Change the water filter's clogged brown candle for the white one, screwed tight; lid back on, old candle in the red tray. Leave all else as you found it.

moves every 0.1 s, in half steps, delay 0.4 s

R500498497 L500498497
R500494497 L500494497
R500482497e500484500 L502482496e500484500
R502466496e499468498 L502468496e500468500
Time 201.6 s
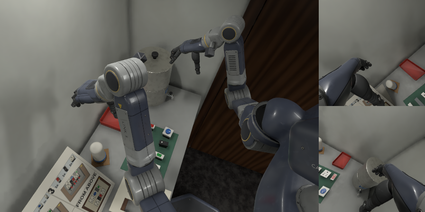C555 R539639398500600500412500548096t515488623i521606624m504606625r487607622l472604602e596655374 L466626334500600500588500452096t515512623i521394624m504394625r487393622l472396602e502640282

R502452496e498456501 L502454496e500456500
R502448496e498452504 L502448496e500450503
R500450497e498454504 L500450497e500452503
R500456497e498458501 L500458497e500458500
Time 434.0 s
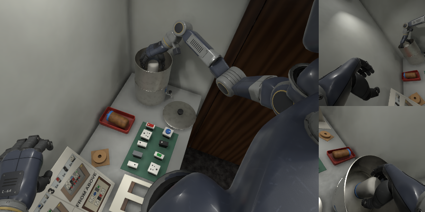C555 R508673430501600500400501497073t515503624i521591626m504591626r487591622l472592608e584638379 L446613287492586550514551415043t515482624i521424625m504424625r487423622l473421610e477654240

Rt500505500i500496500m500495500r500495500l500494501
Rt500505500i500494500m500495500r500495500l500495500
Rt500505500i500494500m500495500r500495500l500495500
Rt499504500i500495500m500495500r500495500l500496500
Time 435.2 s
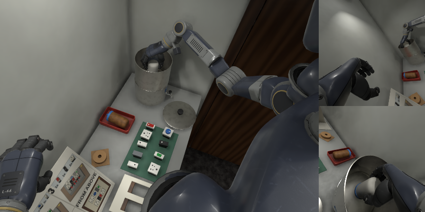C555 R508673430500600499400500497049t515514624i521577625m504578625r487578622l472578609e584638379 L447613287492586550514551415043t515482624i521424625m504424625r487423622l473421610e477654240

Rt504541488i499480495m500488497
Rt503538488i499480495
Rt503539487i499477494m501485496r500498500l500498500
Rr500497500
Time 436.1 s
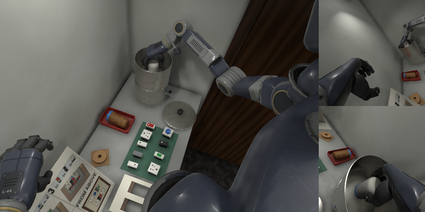C555 R508673430500600499400500497043t516517624i521574625m503577625r487571622l472572609e584638379 L447613287492586550514551415043t515482624i521424625m504424625r487423622l473421610e477654240

R500498497500534500500t500528493i499484496m501489497r500498500
R499500498500538500500i499483496
R499500498501540502500
R500500500501538502500
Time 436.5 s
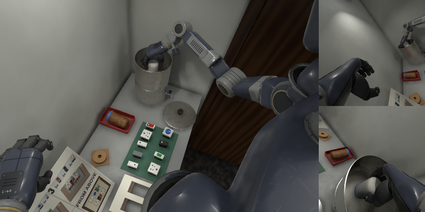C555 R508673430501600500400501504044t516517624i521574625m504576625r488569621l472571609e585639378 L446613287492586550514551415043t515482624i521424625m504424625r487423622l473421610e477654240

R500500500500538500500t503533491i499482496m500488497r500496499
R500500500500540500500t502531492i499483496
R500502500500540500500t502529493i499484496m500489497
R500502500500538500500r501497499
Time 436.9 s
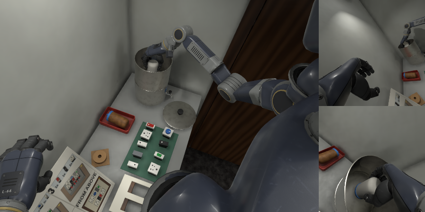C555 R508673430500600500404501528044t515516624i521574625m504576625r487569622l472571609e587644374 L447613287492586550514551415043t515482624i521424625m504424625r487423622l473421610e476654240

R500502500500538500500t502533491i499482496m501488497
R500502500500538500500t503536489i499480495m501487497r501496499
R502502499500538500500t504540487i499478494m501486496
R502500499502540499500
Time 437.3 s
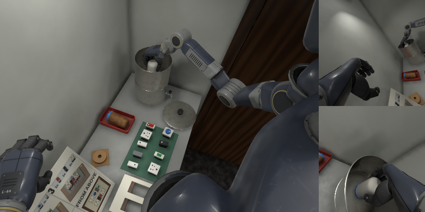C555 R507673431500600500418500558044t515516624i521574625m503576625r487569622l472571609e586647371 L446613287492586550514551415043t515482624i521424625m504424625r487423622l473421610e476654240

R502500499499540498500m501485496
R500502500500538500500t503539487r500495499
R502502499500538500500e482492504
R502502499500538500500
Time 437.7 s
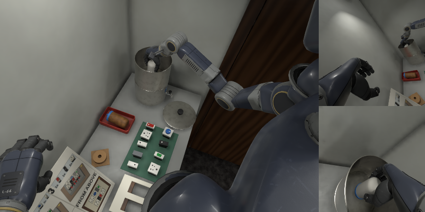C555 R507673431500600500438500579044t515517624i521574625m503576625r487569622l472571609e584648368 L446613287492586550514551415043t515482624i521424625m504424625r487423622l473421610e476654240

R501502502499538498500
R501502502499540498500
R501502502500540500500r501497499
R501502502500538500500
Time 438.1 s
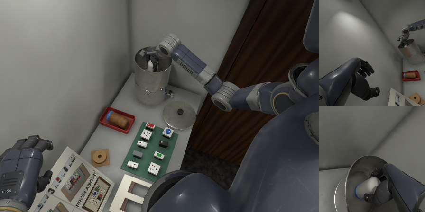C555 R507673431500600500464500593043t515517624i521574625m504577626r487569622l472571609e580648368 L446613287492586550514551415043t515482624i521424625m504424625r487423622l473421610e477654240

R503502500500538500500
R503502500500540500500r501495499
R503502500499540498500
R503502500499538498500
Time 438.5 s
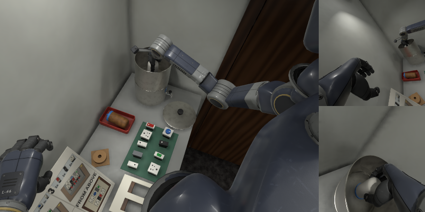C555 R507673432500600500493500600043t515517624i521574625m504576625r487569622l472571609e575645368 L446613287492586550514551415043t515482624i521424625m504424625r487423622l473421610e477654240

R503502500500538500500
R503502500500538500500
R503502500500538500500
R503504500500532500500
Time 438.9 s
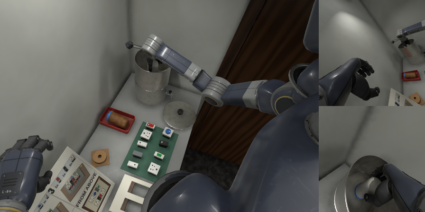C555 R507673432500600500522500597043t515517624i521574625m504576626r487569622l472571609e568642369 L446613287492586550514551415043t515482624i521424625m504424625r487423622l473421610e477654240

R503504500500522500500
hold
hold
R502502499499500498500t501530492i500483496m501489497r500497499
